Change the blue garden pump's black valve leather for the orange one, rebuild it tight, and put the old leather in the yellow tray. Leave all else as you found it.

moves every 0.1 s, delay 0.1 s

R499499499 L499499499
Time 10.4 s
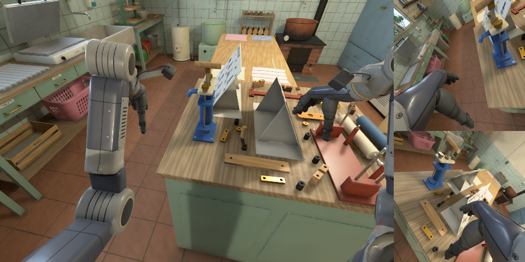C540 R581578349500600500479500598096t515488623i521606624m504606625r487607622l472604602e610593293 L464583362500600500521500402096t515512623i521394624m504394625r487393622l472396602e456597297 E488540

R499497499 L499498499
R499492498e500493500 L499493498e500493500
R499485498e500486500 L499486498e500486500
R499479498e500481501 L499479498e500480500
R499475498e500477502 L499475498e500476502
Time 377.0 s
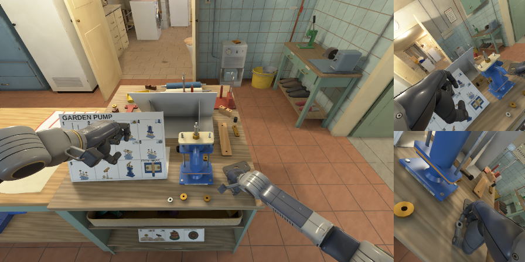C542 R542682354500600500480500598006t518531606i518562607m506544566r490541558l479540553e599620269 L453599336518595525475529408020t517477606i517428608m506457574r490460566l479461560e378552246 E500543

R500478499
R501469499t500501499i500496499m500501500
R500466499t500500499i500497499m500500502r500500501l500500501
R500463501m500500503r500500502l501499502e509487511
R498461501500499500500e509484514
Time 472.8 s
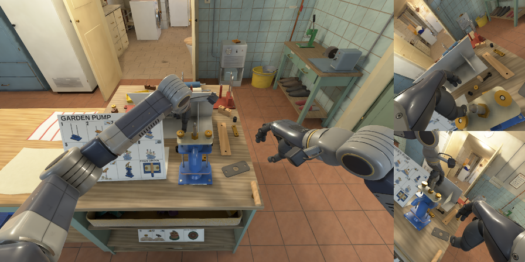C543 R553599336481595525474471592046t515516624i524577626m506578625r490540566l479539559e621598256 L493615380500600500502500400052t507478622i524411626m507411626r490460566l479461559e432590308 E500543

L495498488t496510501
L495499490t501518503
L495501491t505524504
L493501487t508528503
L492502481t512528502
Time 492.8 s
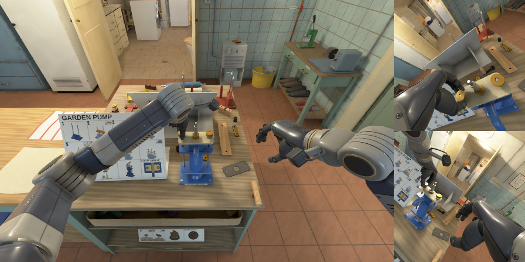C543 R553599336481595525473471592046t515516624i524577626m506578625r490540566l479539559e622598256 L490614368500600500514500401020t515472624i524438626m506437625r490458557l478459552e430592307 E500543

L499499499501515500500r499499499
L498500499500515500500
L498500499500516500500
L499500499500516500500t503468487i497518493m499513494e490499496
L499500499500515499500t504465485i497519493m499515493
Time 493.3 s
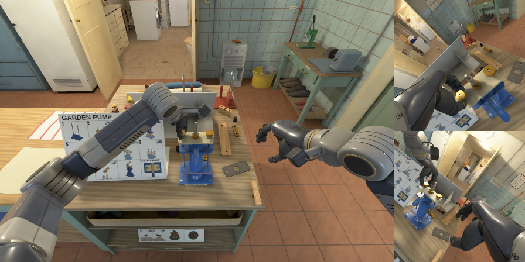C543 R553599336481595525474471592046t515516624i524577626m506578625r490540566l479539559e622598256 L490614368500600500484500401020t515472624i524438626m506437625r489457556l478458551e425594304 E500543

L499500499500515499500t503467486m499514493
L498500499500515500500t504465485m500515493
L499499500500516500500t504462482i497522491m500516492
L499500500500516500500
L499500500500515500500
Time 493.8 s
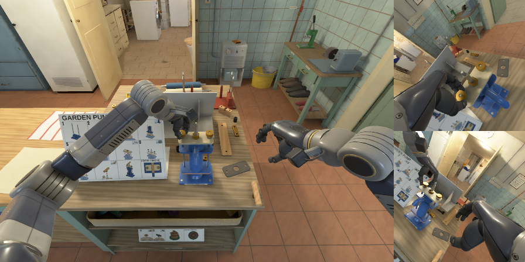C542 R553599336481595525474471592046t515516624i524577626m506578625r490540566l479539559e622598256 L490614368500600500456500410019t516471624i524438626m505437625r489457556l478458551e421594302 E500543

L498500500500515500500
L498500500500516500500
L499500500500516500500
L499500500500514500500e498496501
L499500500501508500500
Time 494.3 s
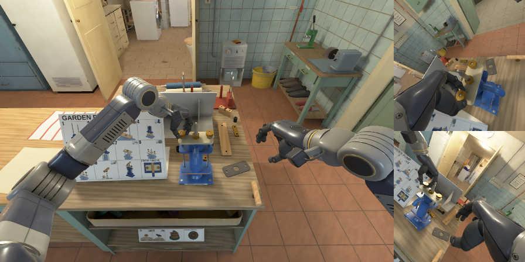C542 R553599336481595525473471592046t515516624i524577626m506578625r490540566l479539559e622598256 L490614368500600500432500427018t516471624i525438626m505437624r489457556l478458551e420594302 E500543

hold
L499500500500500500500
hold
Lt501473489i497516494m500511495
Lt500492498i499505499m500503499
Lt500501500i500499500m500499500
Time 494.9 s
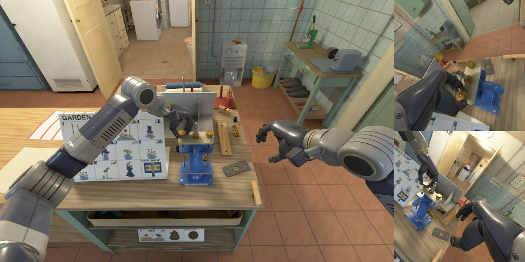C542 R553599336481595525473471592046t515516624i524577626m506578625r490540566l479539559e622598257 L490614369500600500429500430019t516471624i525438626m505437624r489457556l478458551e419593302 E500543

Lt500502500i500497500m500498500
L499500499t500502500i500496500m500496500
Lt499503500i500495500m500495500
Lt499510500i499489500m500489501r500501502l500500503
Lt499508500m501492501r500502506l501502505
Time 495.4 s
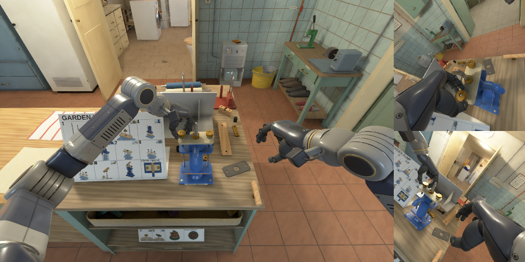C543 R553599336481595525473471592046t515516624i524577626m506578625r490540566l479539559e622598256 L490614369500600500429500430028t516476624i525432626m505432625r489457556l478458551e419593302 E500543

Lt499505500r500501504l501502506
Lr501503504l501501503
Li499500500r501502503l500500502
Lr500502503l500500502
Lm500499500r500500502
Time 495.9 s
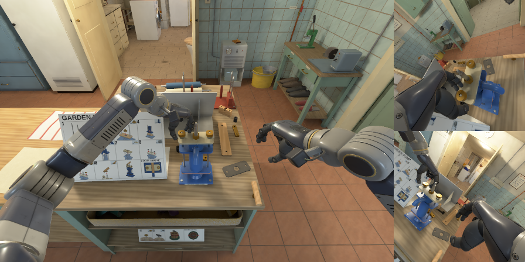C543 R553599336481595525473471592046t515516624i524577626m506578625r490540566l479539559e622598256 L490614368500600500429500430043t515482625i524424626m506425626r490461563l478460557e419593302 E500543

Lt500499500r500500502
L499499499500496500500r500499501
L499499499500479500500r500499501l501501501
L500500499500461500500r500499501
L501499498500454500500
L500499499500453500500
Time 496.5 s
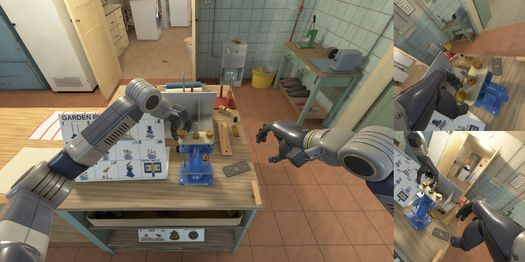C543 R554599336482595525473471592046t515516624i524577626m506578625r490540566l479539559e622598256 L490614368500600500453500412042t515482625i524424626m506424626r490460565l479461559e420594302 E500543

L499499500500453500500e525492514
L500499499500452501500
L500499499500452501500
L500499499501457501500
L500499499500474501500
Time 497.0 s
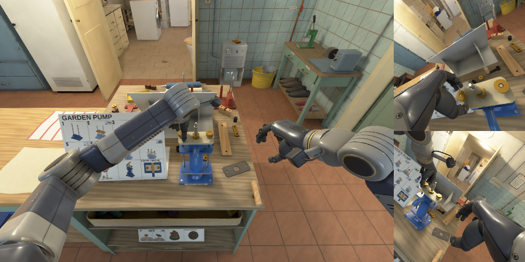C543 R553599336482595525473471592046t515516624i524577626m506578625r490540566l479539559e622598256 L490614369501600500539499408042t515482625i524424626m506424626r490460566l479461560e435591309 E500543

hold
hold
Lt500495500i500507500m500506500
hold
Lt499495500i500507500m500506500
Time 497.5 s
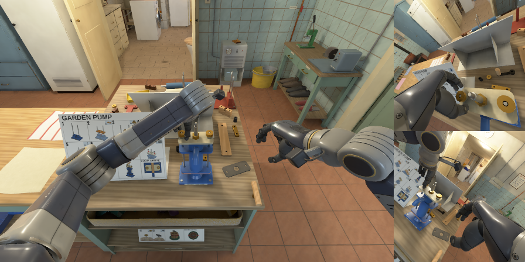C543 R553599336481595525473471592046t515516624i524577626m506578625r490540566l479539559e622598256 L490614369500600500559500419040t516481625i524426626m506425626r490460566l479461560e442590311 E500543

Lt499495500i500507500m500506500
Lt500496500i500507500m500506500
Lt500495500i500507500m500506500
Lt500499500i500507500m500506500
Lt501492498i499506498m500504498
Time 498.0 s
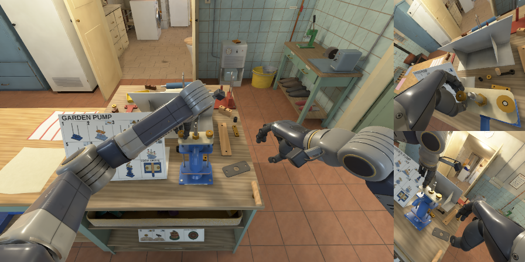C543 R553599336481595525474471592046t515516624i524577626m506578625r490540566l479539559e622598256 L490614369500600500559500419024t515474625i524437626m506435626r490460566l479461560e441590311 E500543

Lt502477492i498512495m499510494r500499498l500500498
Lt504463484i497517492m499516491r500500497
L499499498t504461483i497519492m499517492l501500497
Li497520492m500518492r500500497
Lr500500497l501500497
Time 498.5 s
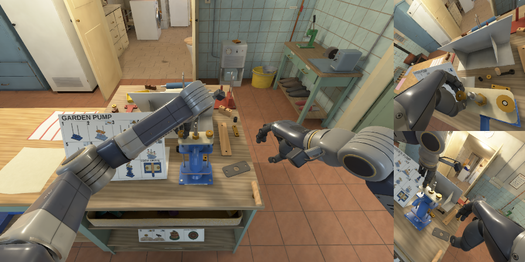C543 R553599336481595525474471592046t515516624i524577626m506578625r490540566l479539559e622598256 L490614368500600500559500419019t515472624i524439625m506437625r490460563l479461557e441590311 E500543

hold
Lr500500497l500500498
Li494518492l500500498
hold
L499499499501502500500t505462483m497519491r499499498l500499498
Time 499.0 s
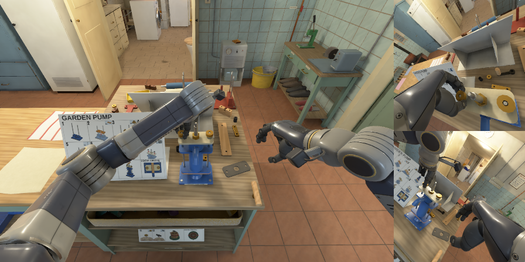C543 R553599336481595525473471592046t515516624i524577626m506578625r490540566l479539559e622598256 L490614369500600500559500419019t515472624i524440625m508436625r491460559l479461554e441590311 E500543

L498499498500507500500e491498499
L498499498500513500500t506466485i498517493m498517492r499499498
L497499498500515500500t505471489i499515494m499514494r500499498l500499499
L498499497500516499500t504467486i498517493m499515493
L499499498500516500500t501471489i497516494m499513494r500499499l500499499
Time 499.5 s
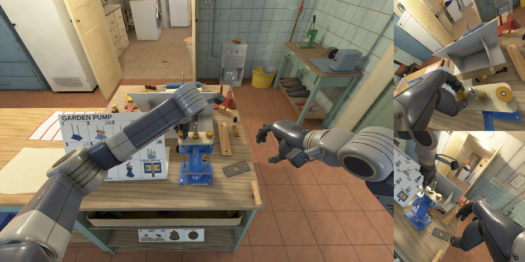C543 R553599336481595525473471592046t515516624i524577626m506578625r490540566l479539559e622598256 L490615368500600500542500409019t518472624i524438626m506437625r490459557l478459552e437590310 E500543

L499499498500516500500t500470488i497517494m499514494r500498499
L499499498500515500500t500466486i497519492m500515493
L499499498500515499500t500463483i497521491m500517492
L499499498500516499500e486501495
L499499498501516500500t499463483
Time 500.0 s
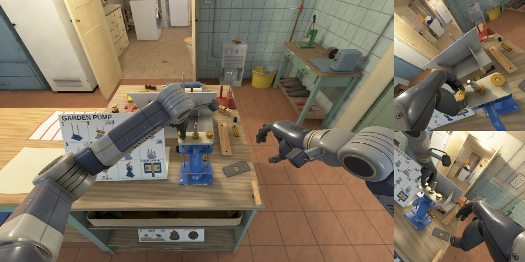C543 R553599336481595525474471592046t515516624i524577626m506578625r490540566l479539559e622598256 L490615368500600500514500401018t519472624i525439625m507437625r490457555l478458551e430592307 E500543

L500499498501516500500i495520492
L500499499500516500500
L499498499500516500500
L499498499500516499500
L499499499500516499500
